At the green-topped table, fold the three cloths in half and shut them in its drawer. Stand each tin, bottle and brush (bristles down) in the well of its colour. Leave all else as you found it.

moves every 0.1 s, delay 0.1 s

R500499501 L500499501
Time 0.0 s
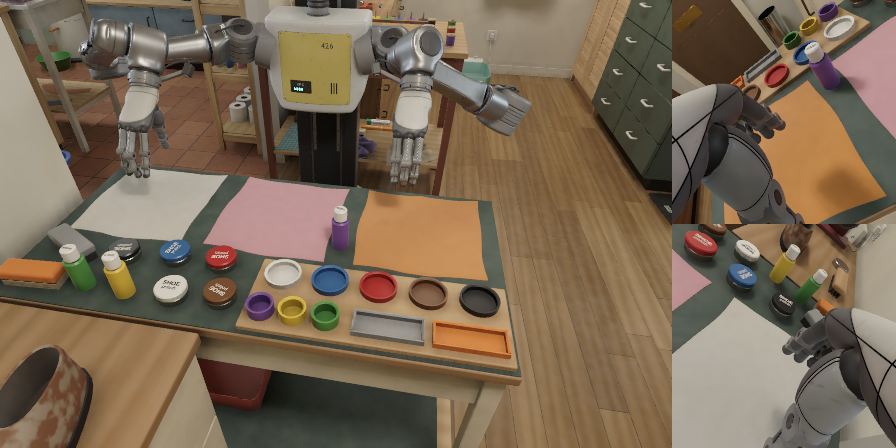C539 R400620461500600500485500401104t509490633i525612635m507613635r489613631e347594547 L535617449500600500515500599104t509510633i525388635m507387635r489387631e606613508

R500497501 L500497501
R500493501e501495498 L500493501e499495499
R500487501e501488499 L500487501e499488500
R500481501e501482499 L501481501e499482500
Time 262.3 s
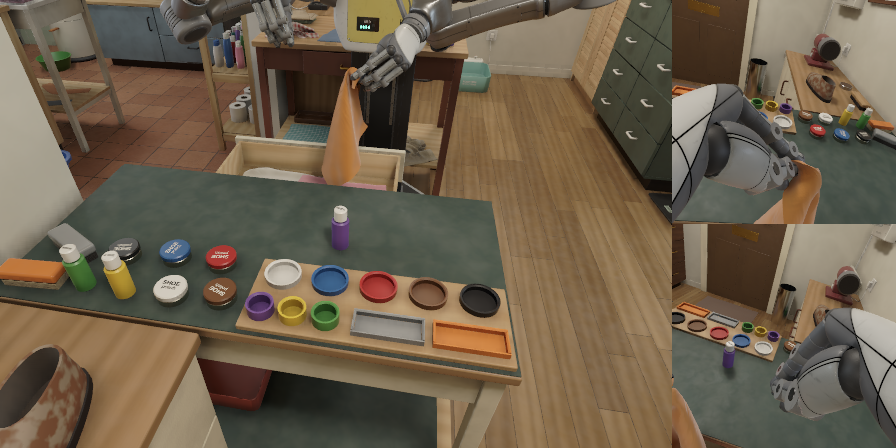C539 R476564487530593479476486404000t520556630i523563638m506546631r489555632e403570555 L514582479424564492494506600000t519448633i529442637m506456631r489449631e638539509

Rt501516491i496475489 Lt503475487
Rt501516491i495476490 Lt503475487
Rt501517491i495476490 Lt503475487
Rt501516491 Lt503475487
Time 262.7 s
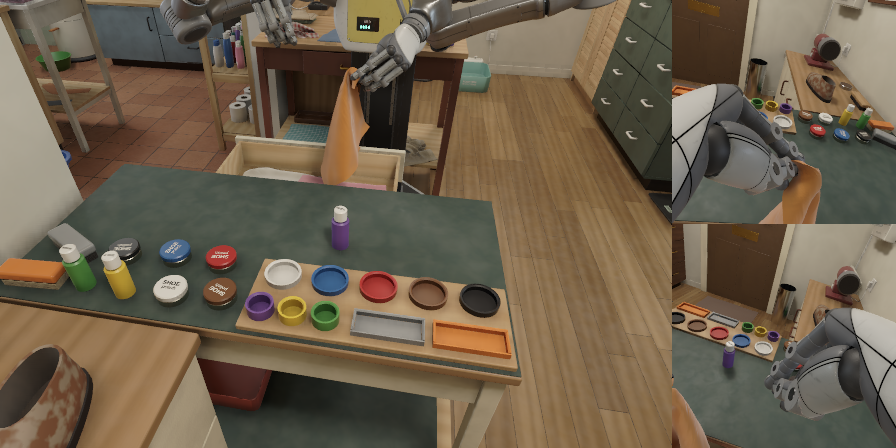C539 R476564487530593479476486404000t520557630i529559637m506546631r489555632e403570555 L514582479424564492494506600000t519448633i529442637m506456631r489449631e638539509

Rt501516491 Lt503475487
Rt501516491 Lt503475487
Rt501516491 Lt503475487
Rt501516491 Lt503475487
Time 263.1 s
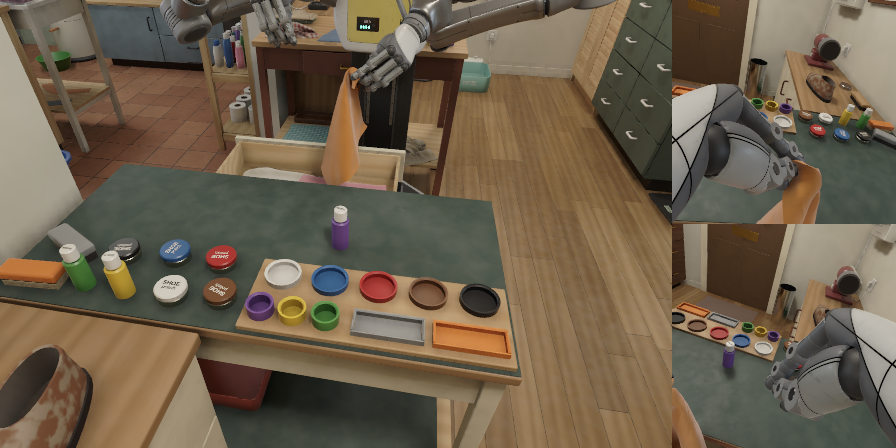C539 R476564487530593479476486404000t520557630i527561637m506546631r489555632e403570555 L514582479424564492494506600000t519448633i529442637m506456631r489449631e638539509

Rt501516491 Lt503475487
Rt501516491 Lt503475487
Rt501517491 Lt503475487
Rt501517491 Lt503475487
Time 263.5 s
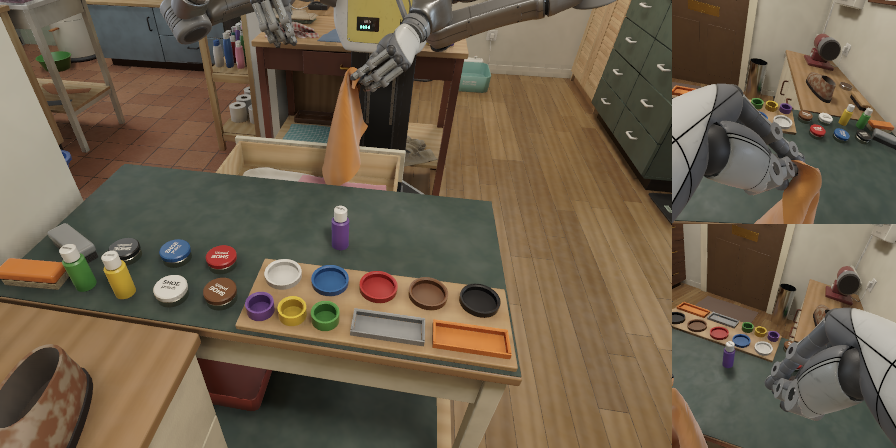C539 R476564487530593479476486404000t520557630i527561637m506546631r489555632e403570555 L514582479424564492494506600000t519448633i529442637m506456631r489449631e638539509

Rt501516491 Lt503475487
Rt501516491 Lt503475487
Rt501517491 Lt503475487
Rt501517491 Lt503475487
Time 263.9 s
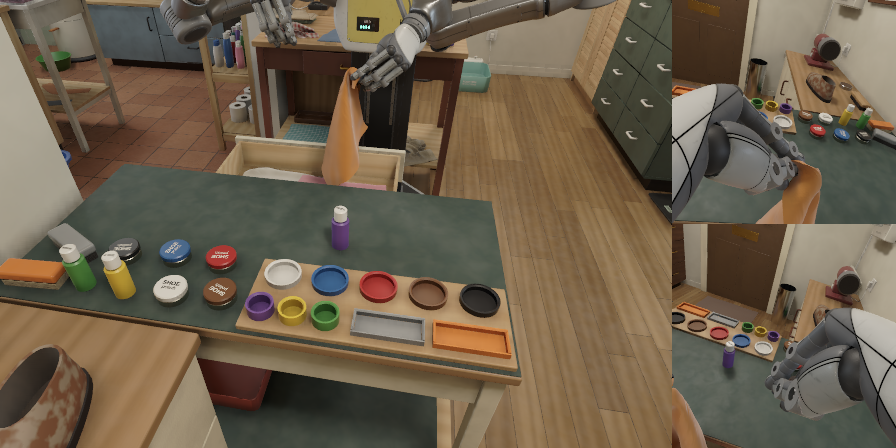C539 R476564487530593479476486404000t520557630i527561637m506546631r489555632e403570555 L514582479424564492494506600000t519448633i529442637m506456631r489449631e638539509

Rt501517491 Lt503475487
Rt501516491 Lt503475487
R500501502500500499500t501514493i494479491m500501501 L500498501500499500500t503475487
R498504503499501497500t499503498i496486494m501506502r500502500 L499495501500498498500t503475487
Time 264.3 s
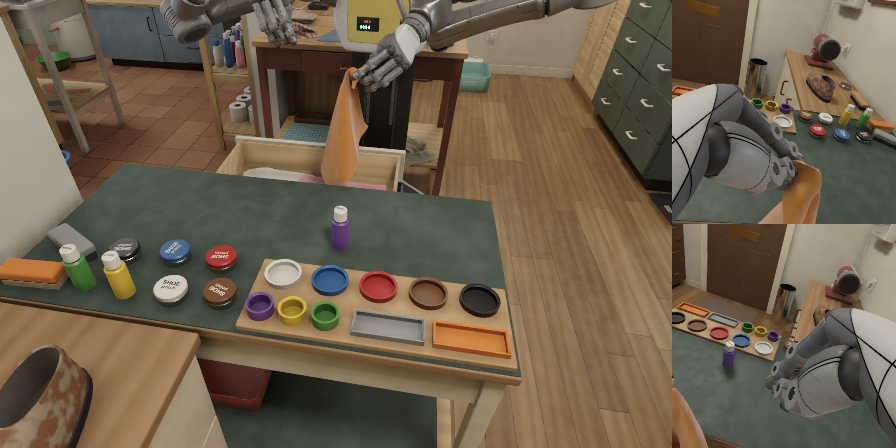C539 R476564487530593479476486404000t520557630i527561637m506546631r489555632e403570555 L514582479424564492494506600000t519448633i529442637m506456631r489449631e638539509

R495508504498502493500t498491503i498494497m501510504r500503500 L498492500501496496500t503475487
R493511506498502489500t497482504i500504499m501515504r500507500 L496488500501493493500t503475487
R491516507497502486500t497486505i498498499m500510504r500503500 L495485499500490490500t503475487
R490520508497502484500t497486503i498501499m500510502r500505500 L493483498500489488500t503475487
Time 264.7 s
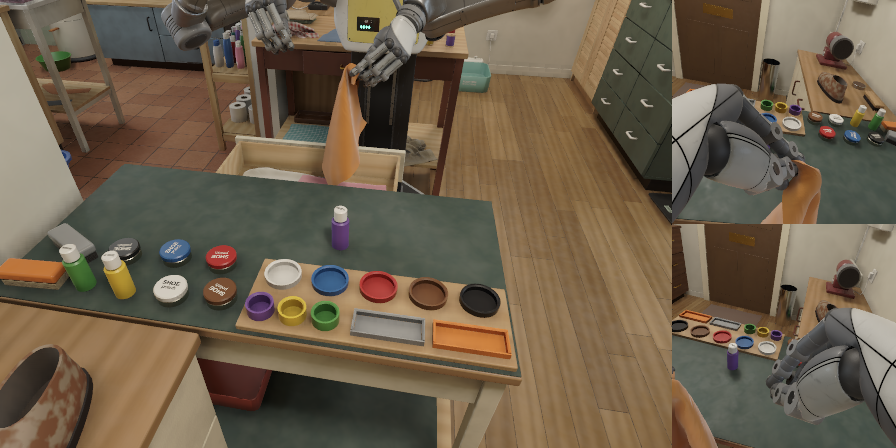C539 R474568488541588476472487405000t518548632i526562636m506556634r489560631e401576561 L513579478429570487487505599000t519448633i529442637m506456631r489449631e633534508

R489522509497503482500m500503501r500502500e496545537 L493481498500488488500t503475487e463461498
R489522508496504482500t499494500i500505500m500505500r500505500 L493480498500488487500t503475487
R491522508496504482500t500498500i500502500m500501500r500501500 L494480498500487487500t503475487
R493522507496503482500t499496500i500504500m500504500r500504500 L493481498501487487500t503475487
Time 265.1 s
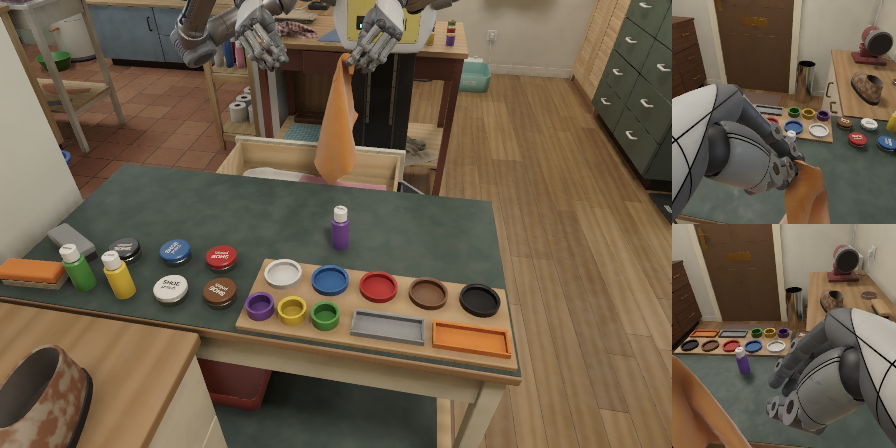C539 R470577491560574470465490407010t516537634i525564636m506564635r489564631e398593576 L510572476446581477472509596000t519448633i528442637m506456631r489449631e619518508

R495521506496503482500t500498500i500502500r500502500 L493482498501487487500t503475487
R497520506495505483500t499495500i500505500m500506500r500505500 L492483498500487487500t503475487
R500519505495506483500t500498500i500502500m500502500r500502500e522544529 L492484498500487487500t503475487
R502519505495507483500t499495500i500504500m500504500r500505500e527544527 L491485498502487488500t503475487e456480510
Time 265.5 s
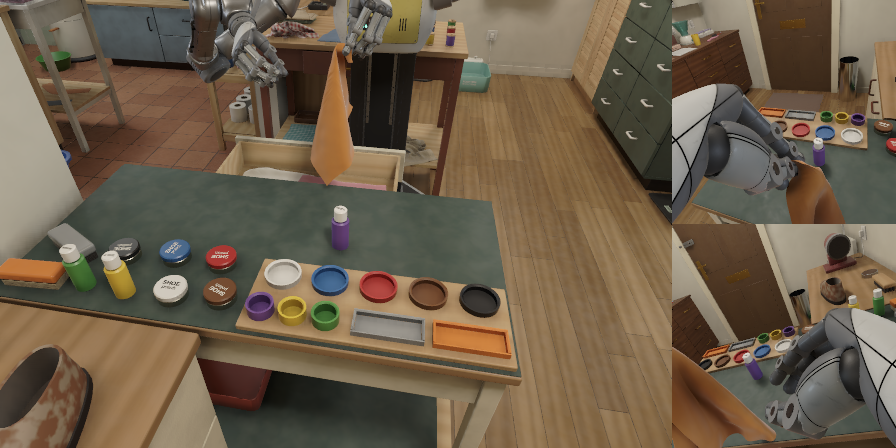C539 R468585493575554462458494410018t516534634i525568635m506568635r489568631e402611592 L508566474466589469457514589000t519448633i529442637m506456631r489449631e603506510

R504518504494508484500t500498500i500502500m500502500r500502500 L491486498503487489500t503475487
R506517503494508484500t499495500i500505500m500505500r500505500 L490487499504487490500t503475487
R507518503494507484500t500498500i500502500m500502500r500502500 L489489499505487490500t503475487
R508518502494507484500t499495500i500504500m500504500r500504500 L489490498505486490500t503475487e455494512
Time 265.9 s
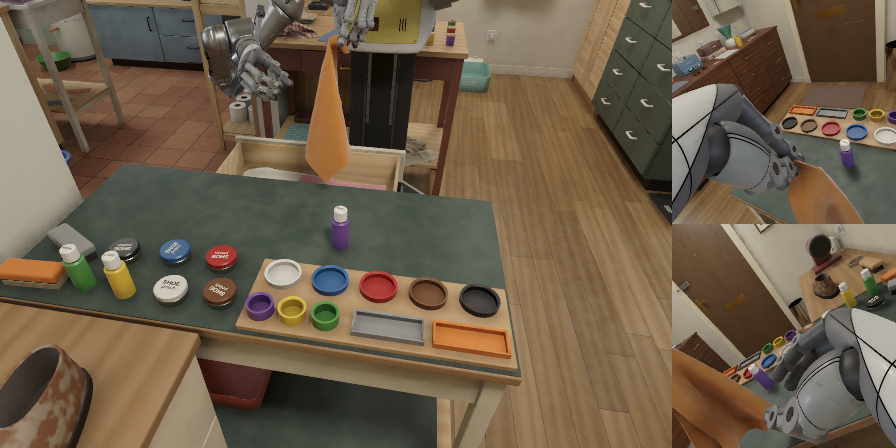C539 R470592494581532450447499415026t515530634i525572635m506572635r489573632e414628604 L504561473486594470443517581000t519448633i528442637m506456631r489449631e586500514

R507516502494508485500t500498500i500502500m500502500r500502500 L489491498505486490500t503475487e453491517
R507514503495507486500t499495500i500505500m500505500r500505500 L488491499505486491500t503475487e452491521
R506512503496505488500t499493500i500507500m500507500r500507500 L488491499505486491500t503475487e451496522
R505509502497504491500t499492500i500508500m500508500r500508500 L488492499505487491500t503475487e451504520
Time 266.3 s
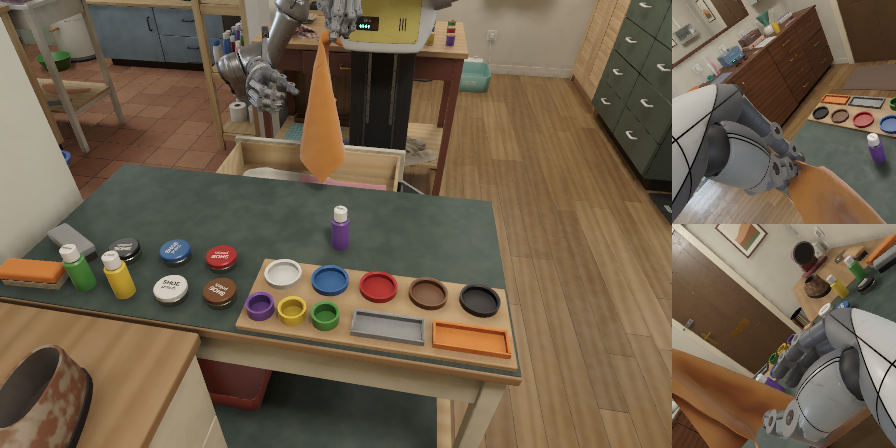C539 R472598494580512441440504420033t515526634i525575635m506575635r489576632e431641614 L500558472503597476432519571000t519448633i528442637m506456631r489449631e567496521

R503505500498503495500i500505500m500505500r500505500 L489493498505488491500t503475487
R502502500 L491494498504489492500t503475487
L492495499503490494500t503475487
L495496500502493495500t503475487
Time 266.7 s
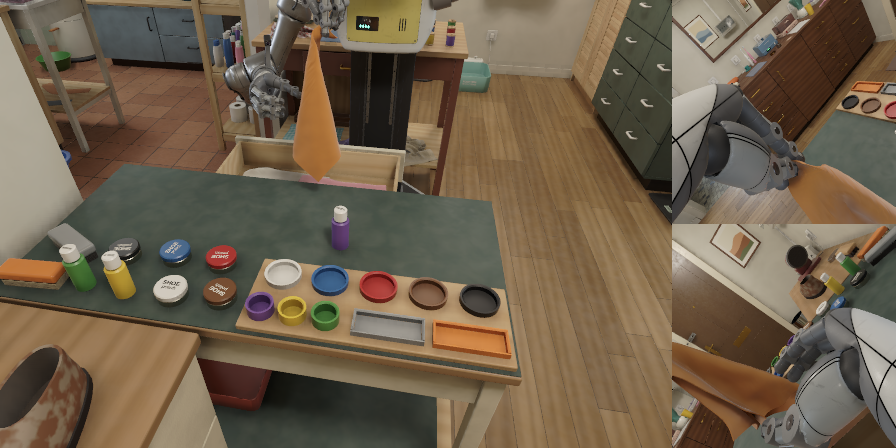C539 R473600494578503437437507422048t513519634i525583636m506583635r489583632e438645617 L495555472520597487422524558000t519448633i528442637m506456631r489449631e549500527

L498497501501496497500t503475487
Lt503475487
Lt503475487
Lt503475487
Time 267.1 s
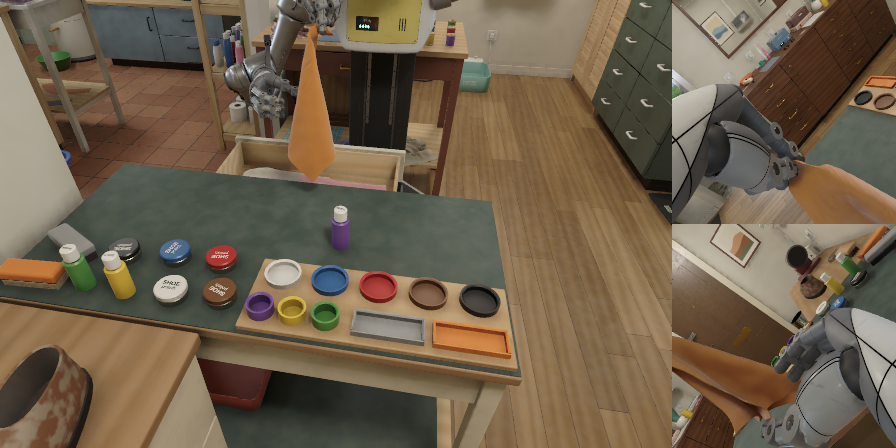C539 R473600494578504437437507422048t513519634i525583636m506583635r489583632e438645617 L494554472524597490420526554000t519448633i528442637m506456631r489449631e542504529

Lt503475487
R501499501 Lt503475487
Lt503475487
Lt503475487
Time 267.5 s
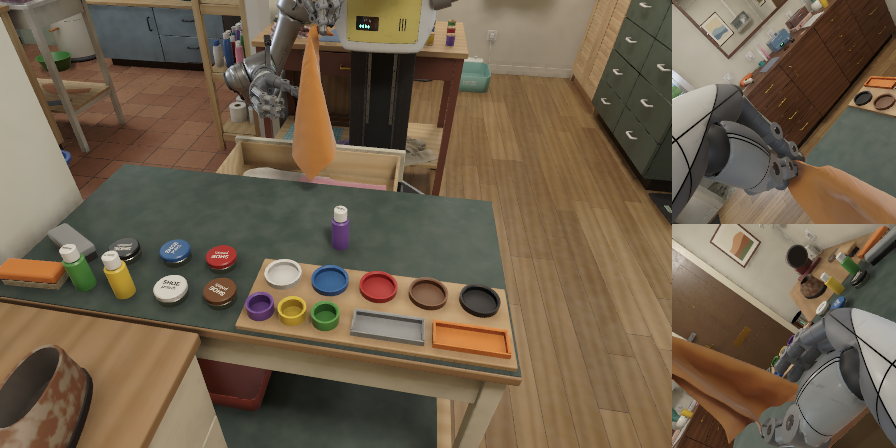C539 R473600494578504437437507422048t513519634i525583636m506583635r489583632e438645617 L494554472524597490420526554000t519448633i528442637m506456631r489449631e542504529

Lt503475487
Lt503475487
Lt503475487
Lt503475487
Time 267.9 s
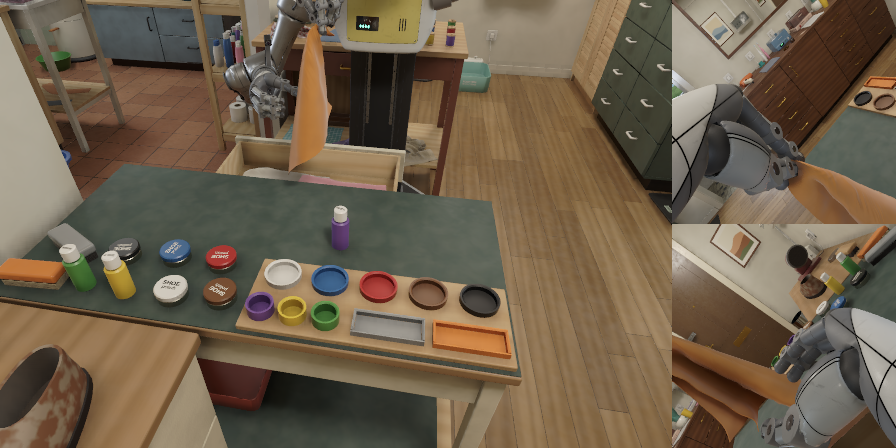C539 R473600494578504438437507422048t513519634i525583636m506583635r489583632e438645617 L494554472524597490420526554000t519448633i528442637m506456631r489449631e542504529

Lt503475487
Lt503475487
Lt503475487
Lt503475487
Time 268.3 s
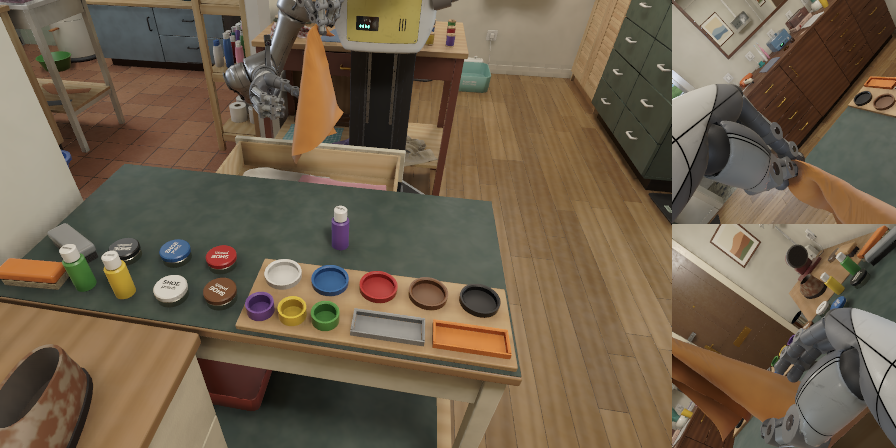C539 R473600494578504438437507422048t513519634i525583636m506583635r489583632e438645617 L494554472524597490420526554000t519448633i528442637m506456631r489449631e542504529

Lt503475487
Lt503475487
Lt503475487
Lt503475487
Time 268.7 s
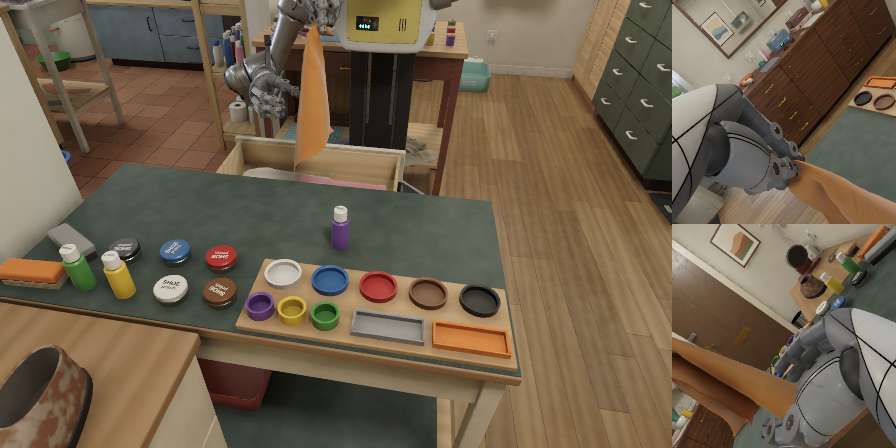C539 R473600494578504438437507422048t513519634i525583636m506583635r489583632e438645617 L494554472524597490420526554000t519448633i528442637m506456631r489449631e542504529

Lt503475487
Lt503475487
Lt503475487
Lt503475487
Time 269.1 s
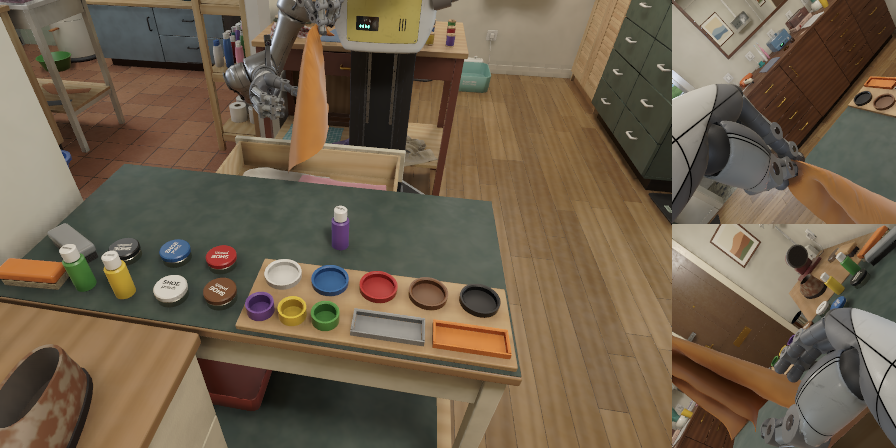C539 R473600494578504438437507422048t513519634i525583636m506583635r489583632e438645617 L494554472524597490420526554000t519448633i528442637m506456631r489449631e542504529

Lt503475487
Lt503475487
Lt503475487
Lt503475487
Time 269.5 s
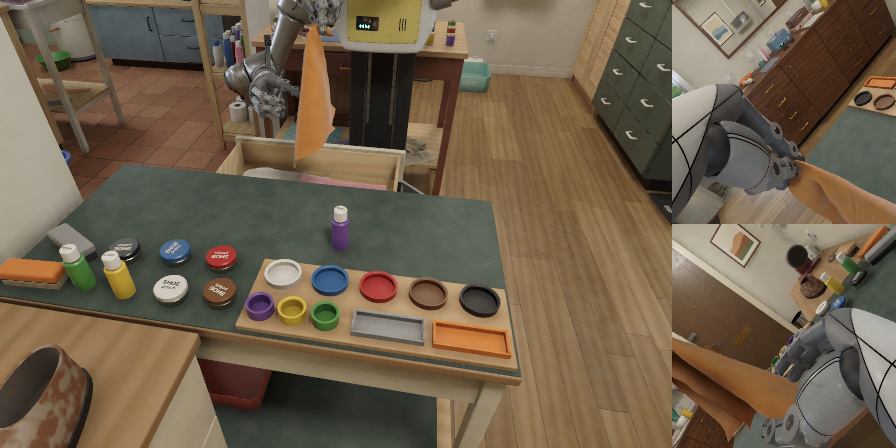C539 R473600494578504438437507422048t513519634i525583636m506583635r489583632e438645617 L494554472524597490420526554000t519448633i528442637m506456631r489449631e542504529

Lt503475487
Lt503475487
Lt503475487
Lt503475487
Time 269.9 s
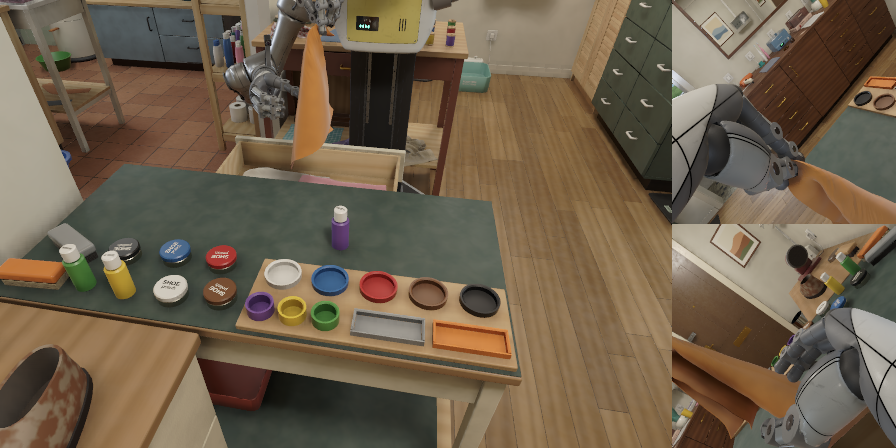C539 R473600494578504438437507422048t513519634i525583636m506583635r489583632e438645617 L494554472524597490420526554000t519448633i528442637m506456631r489449631e542504529

Lt503475487
Lt503475487
Lt503475487
Lt503475487
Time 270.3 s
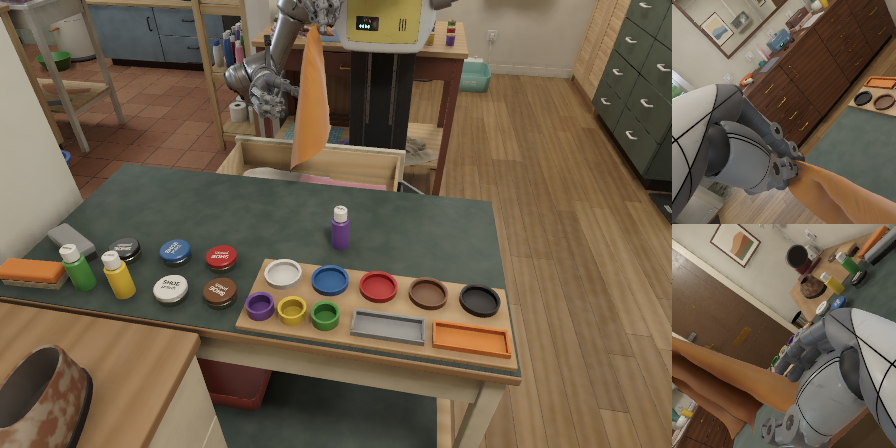C539 R473600494578504438437507422048t513519634i525583636m506583635r489583632e438645617 L494554472524597490420526554000t519448633i528442637m506456631r489449631e542504529

Lt503475487
Lt503475487
Lt503475487
Lt503475487
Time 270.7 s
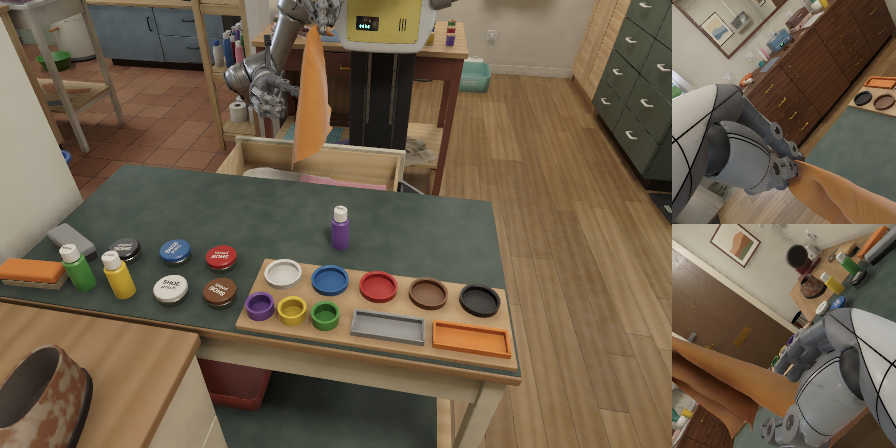C539 R473600494578504438437507422048t513519634i525583636m506583635r489583632e438645617 L494554472524597490420526554000t519448633i528442637m506456631r489449631e542504529

Lt503475487
Lt503475487
Lt503475487
Lt503475487
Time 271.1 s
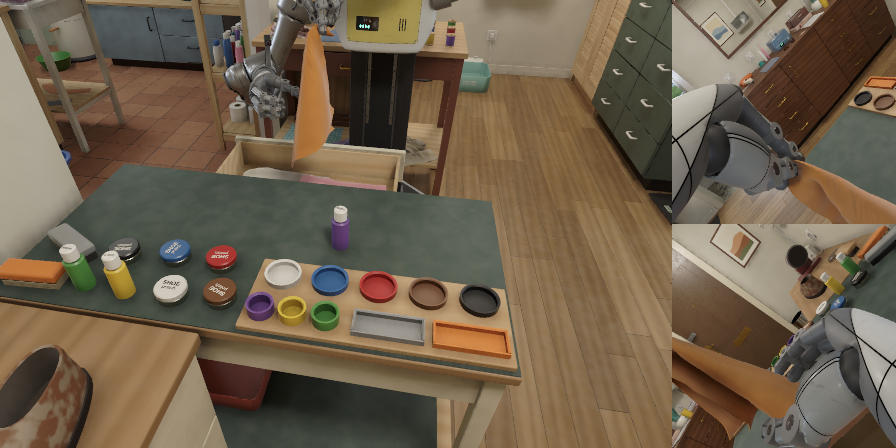C539 R473600494578504438437507422048t513519634i525583636m506583635r489583632e438645617 L494554472524597490420526554000t519448633i528442637m506456631r489449631e542504529

Lt503475487
Lt503475487
Lt503475487
Lt503475487
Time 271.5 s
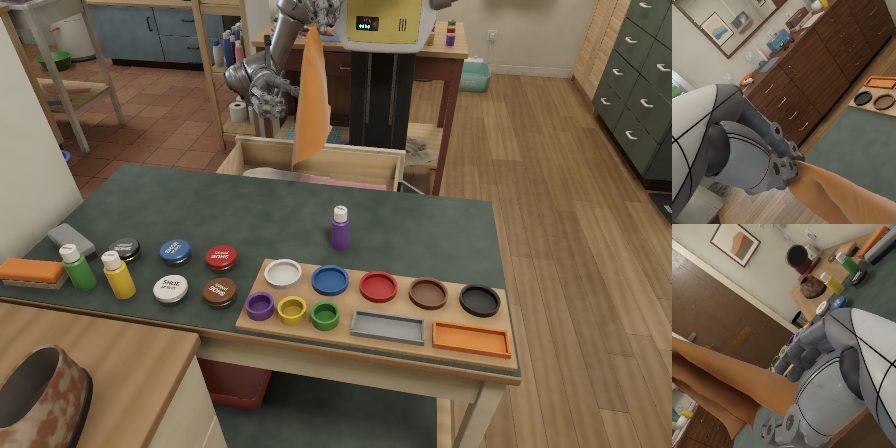C539 R473600494578504438437507422048t513519634i525583636m506583635r489583632e438645617 L494554472524597490420526554000t519448633i528442637m506456631r489449631e542504529

Lt503475487
Lt503475487
Lt503475487
Lt503475487
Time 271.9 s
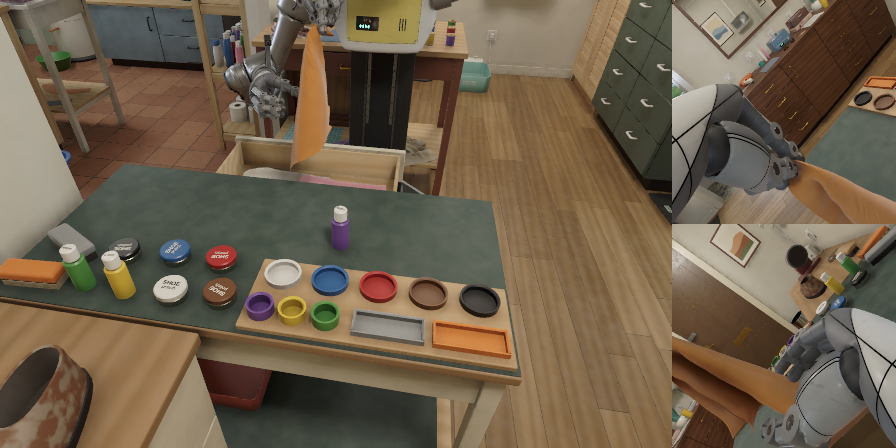C539 R473600494578504438437507422048t513519634i525583636m506583635r489583632e438645617 L494554472524597490420526554000t519448633i528442637m506456631r489449631e542504529

Lt503475487
Lt503475487
Lt503475487
Lt503475487
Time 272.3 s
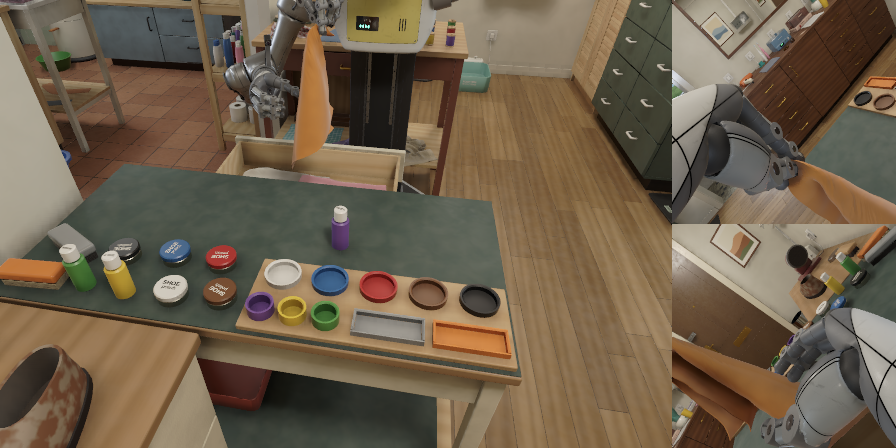C539 R473600494578504438437507422048t513519634i525583636m506583635r489583632e438645617 L494554472524597490420526554000t519448633i528442637m506456631r489449631e542504529

Lt503475487
R503499501499501500500 Lt503475487
R506499500498501501500t500501500i500499500m500499500r500499500 Lt503475487
R509500499497502502500 Lt503475487
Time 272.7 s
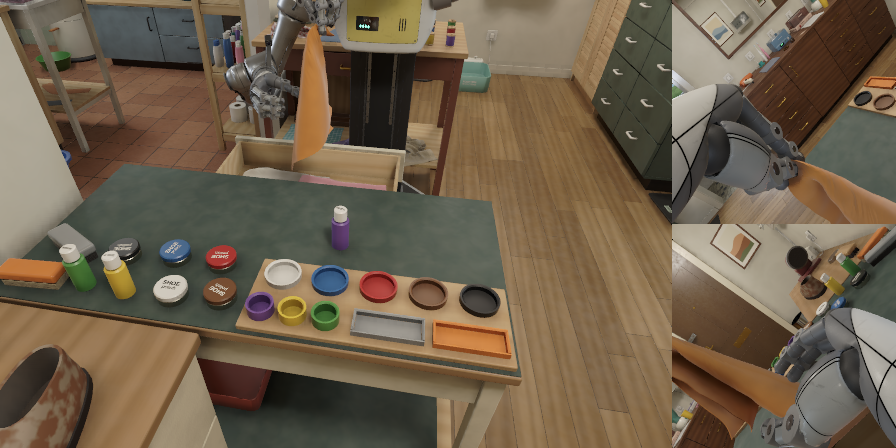C539 R473600494577503437437506423048t513519634i525583636m506583635r489583632e438645617 L494554472524597490420526554000t519448633i528442637m506456631r489449631e542504529

R512501498497504503500t500502500 Lt503475487
R516501498496505504500i500499500m500499500r500499500 Lt503475487
R518501498495506505500 Lt503475487
R519502497494507505500t500502500i500498500r500498500 Lt503475487
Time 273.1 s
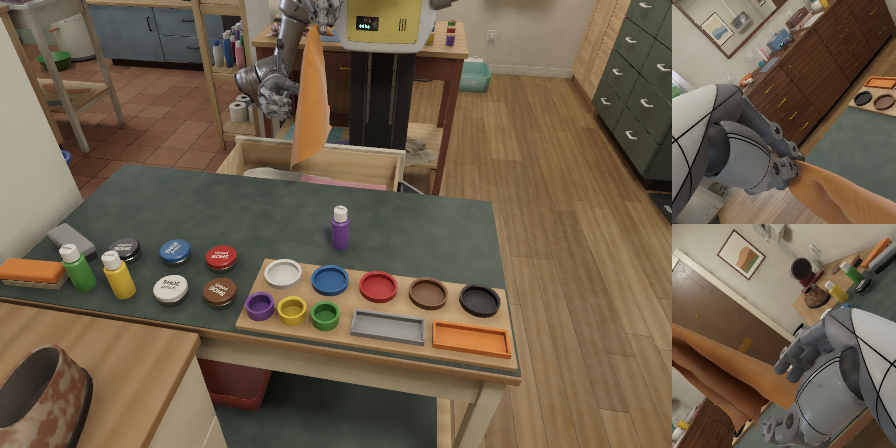C539 R477601493574503433433501426045t514520634i525582636m506582635r489582632e446648617 L494554472524597490420526554000t519448633i528442637m506456631r489449631e542504529

R519502497494507505500t500507499i500496499m500498499r500498500 Lt503475487
R519502497494506505500t500501500i500499500m500499500 Lt503475487
R519502497494506505500t500505500i500497500m500498500r500498500 Lt503475487
R519502497494506505500t500499500i500500501 Lt503475487
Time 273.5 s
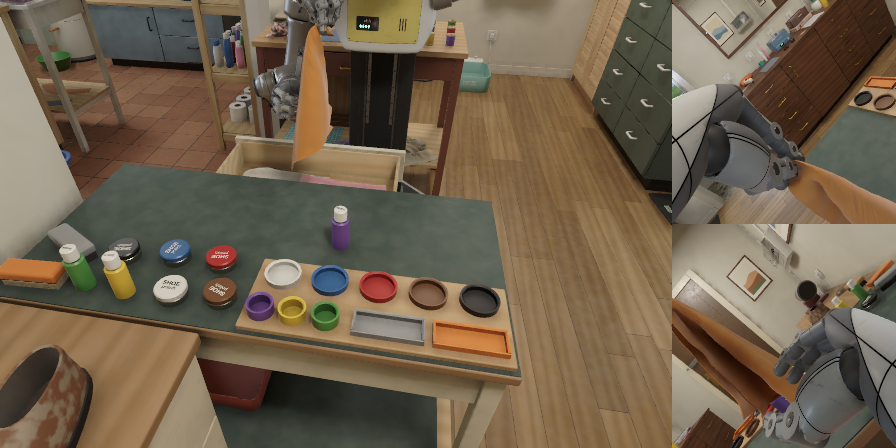C539 R485602491567502425426488434040t514524634i525579635m506580635r489580632e460652617 L494554472524597490420526554000t519448633i528442637m506456631r489449631e542504529

R520502497494506506500t500502500i500499500r500498500 Lt503475487
R518502496495506505500t500498500m500498500e536503500 Lt503475487
R516502494495506504500t500499500e535502498 Lt503475487
R515501492497504503500m500499500e526500495 Lt503475487
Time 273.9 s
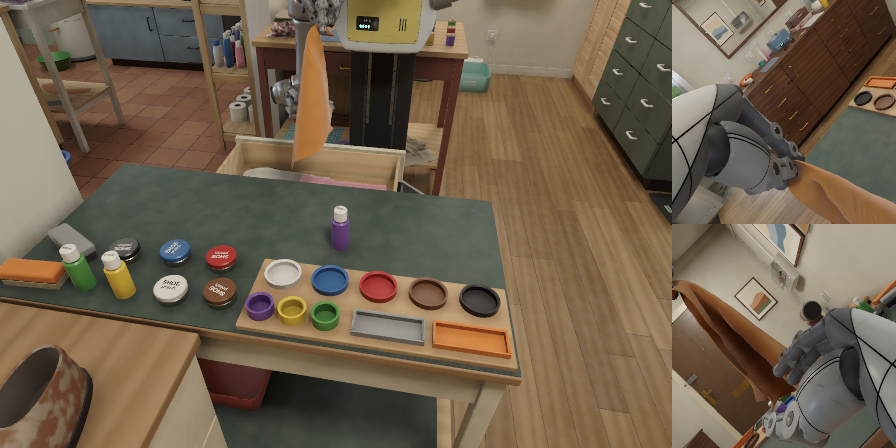C539 R493603489559500420422477442037t514525634i525578635m506578635r489578632e474654618 L494554472524597490420526554000t519448633i528442637m506456631r489449631e542504529

R515500490e518499490 Lt503475487
R512500489e514499488 Lt503475487
R510500489e512500488 L501500501t503475487
R508498491e509500489 Lt503475487
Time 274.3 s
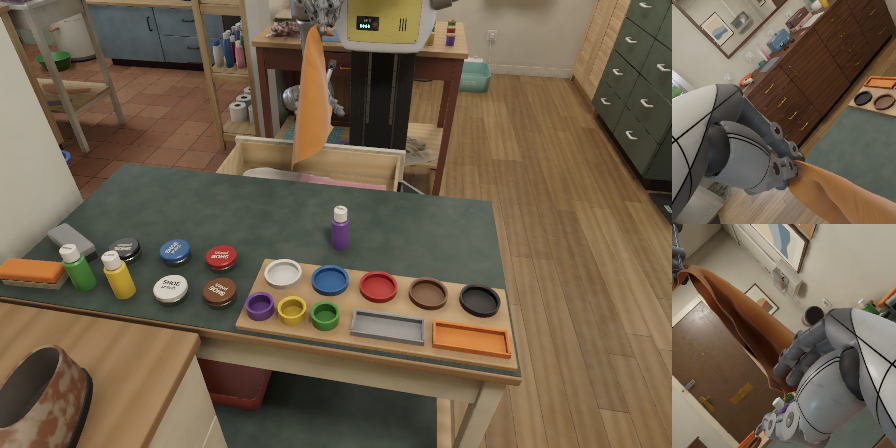C539 R498604484557500418421474444038t514524634i525578635m506577635r489578632e484654615 L494554472524597490420526554000t519448633i528442637m506456631r489449631e542504529

R506499494e506499492 Lt503475487
R504499497e503499495 Lt503475487
Re501500497 Lt503475487
Lt503475487
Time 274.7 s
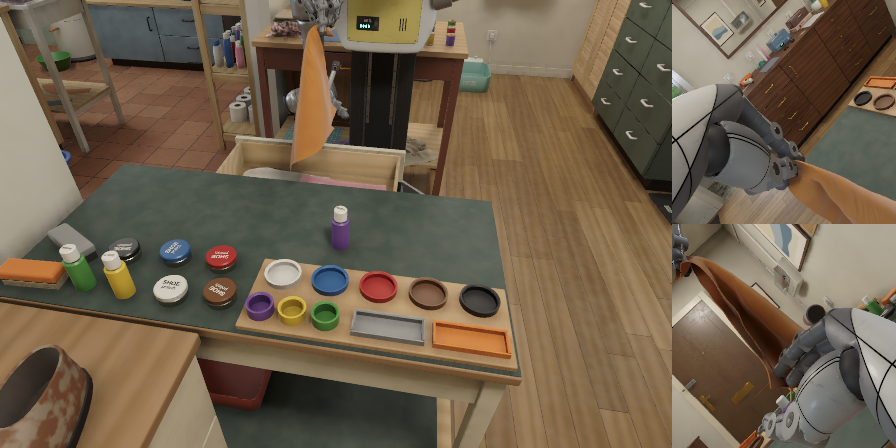C539 R500604481558500418421474444038t514524634i525578635m506577635r489578632e487654612 L494554472524597490420526554000t519448633i528442637m506456631r489449631e541504529

Lt503475487
Lt503475487
Lt503475487
Lt503475487
Lt503475487
Lt503475487
Lt503475487
R501498500 Lt503475487
R502495499 Lt503475487
R502493498t500502500i500499500r500497500 Lt503475487
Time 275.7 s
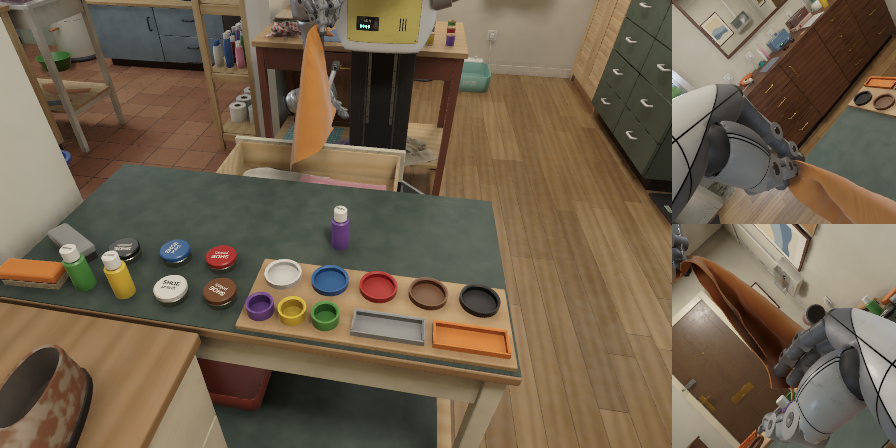C539 R500604481558500418421474444038t514524634i525578635m506577635r489578632e487654612 L494554472524597490420526554000t519448633i528442637m506456631r489449631e542505529

R502493498t500506499i500497499m500499499r500495500 Lt503475487
R501494498t500502500i500497500m500497500r500498500 Lt503475487
R500495499t500502500m500499500r500497500 Lt503475487
R499496499t500499501i500501501m500500501 Lt503475487
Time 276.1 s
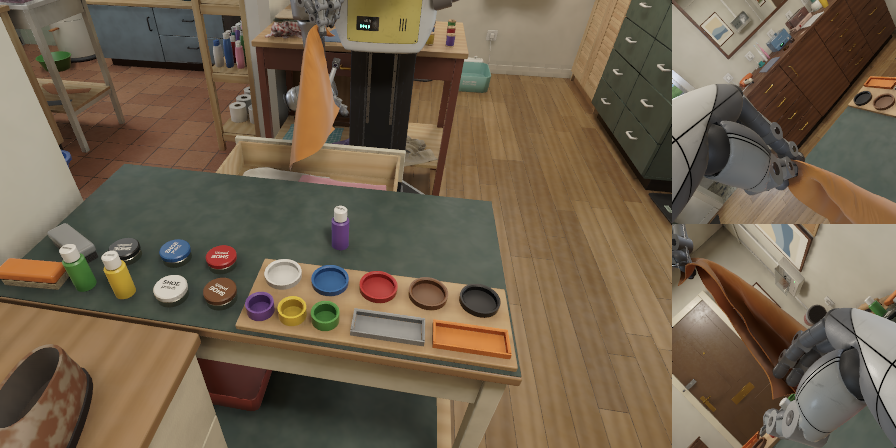C539 R500601480558500418421474444032t515528634i525575635m506576635r489574632e488653610 L494554472524597490420526554000t519448633i528442637m506456631r489449631e542505529

R498497498t500503500i500497500m500498500r500497500 Lt503475487
R498498498t501504500i500495500m500496500r500495500 Lt503475487
R498498499t501505500i500494500m500495500 Lt503475487
R498498499i500495500m500493500r500494500 Lt503475487
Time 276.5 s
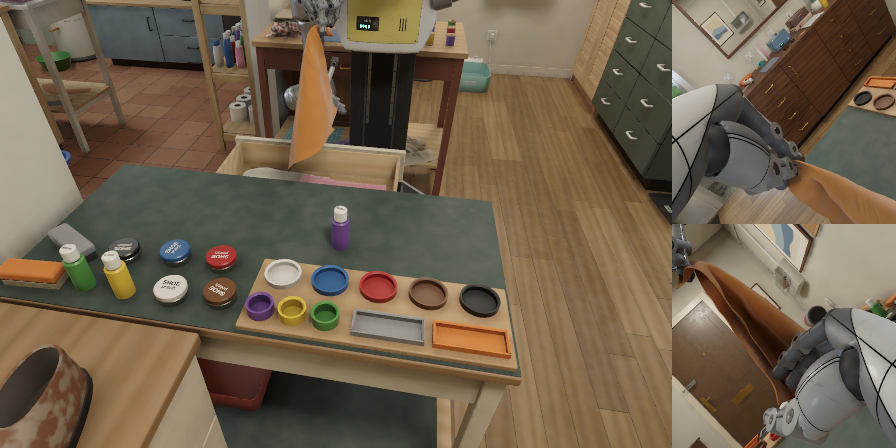C539 R499600479558500418421474444028t515529634i525573635m506574635r489571632e487653608 L494554472524597490420526554000t519448633i528442637m506456631r489449631e542505529

R498498498t500503500i500495500m500495500r500495500 Lt503475487
R497498498t501503500i500494500m500495500r500494500 Lt503475487
R497498499t501504500i500495500m500495500r500495500 Lt503475487
R498498499t501504500i500494500m500495500r500494500 Lt503475487
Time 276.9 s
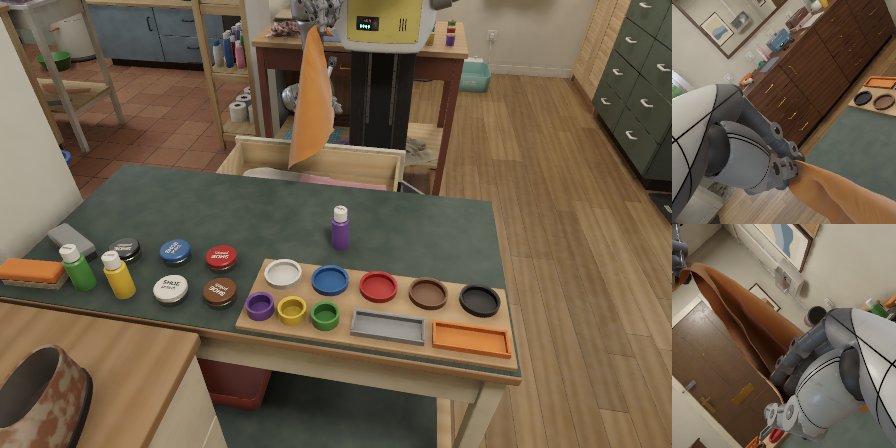C539 R497600478558500418421474444017t516533634i525566636m506567635r489564632e486653607 L494554472524597490420526554000t519448633i528442637m506456631r489449631e542505529

Rt501504500i500494500m500495500r500494500 Lt503475487
R500498500t501504500i500494500m500495500r500494500 Lt503475487
Rt501504500i500494499m500495500r500494500 Lt503475487
Rt501504500i500494499m500495500r500495499 Lt503475487
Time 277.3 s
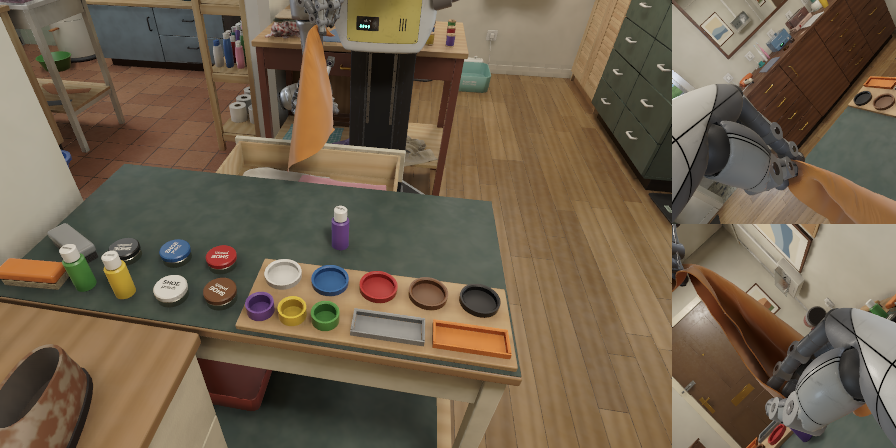C539 R497600477558500418421474444007t516538634i525560636m506561635r489557632e485653606 L494554472524597490420526554000t519448633i528442637m506456631r489449631e542504529

Rt501504500i500495499m500495500 Lt503475487
Rt501504500i500495499m500495500 Lt503475487
Rt501506500m500494500 Lt503475487
Rt501507500i499496499 Lt503475487
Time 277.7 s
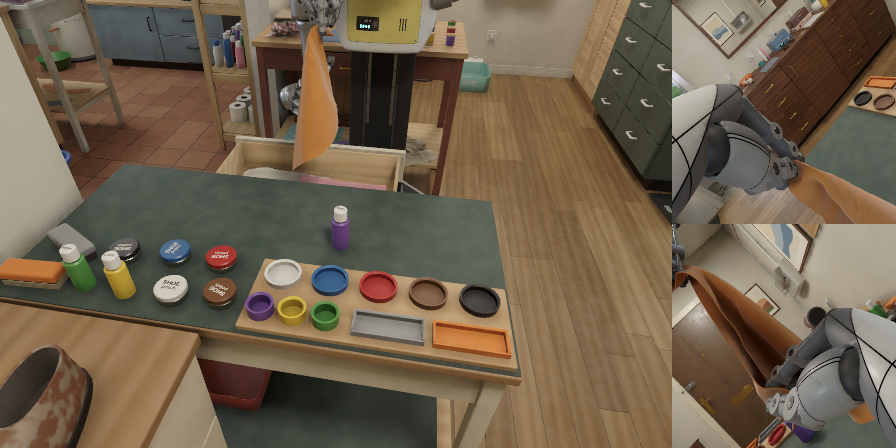C539 R496599477558500418421474444000t517540635i526555636m506555636r489552631e485653606 L494554472524597490420526554000t519448633i528442637m506456631r489449631e542504529

Rt501507498m500497498 Lt503475487
Rt502513496i497492497m500495497 Lt503475487
Rt502517494i497489496m499493496 Lt503475487
Rt502517495m499493497 Lt503475487
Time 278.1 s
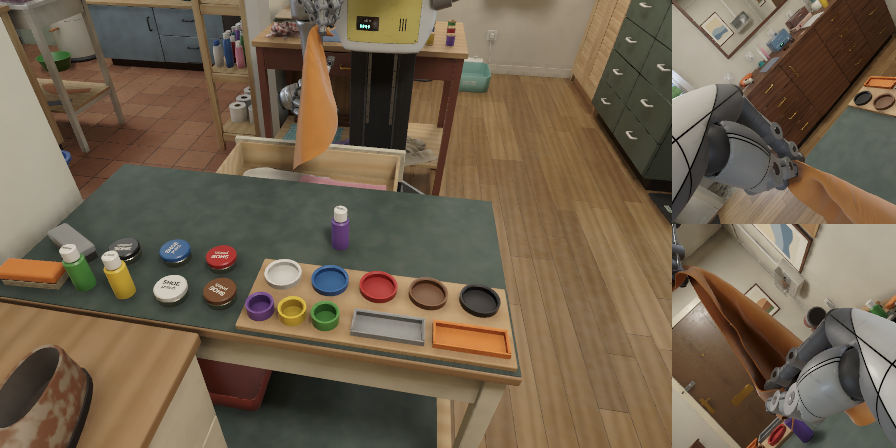C539 R496599477557500418421474444000t517541636i526555636m507554636r489552631e485653606 L494554472524597490420526554000t519448633i528442637m506456631r489449631e542505529

Rt502517495 Lt503475487
Rt502517494 Lt503475487
Rt502517495 Lt503475487
Rt502517495 Lt503475487
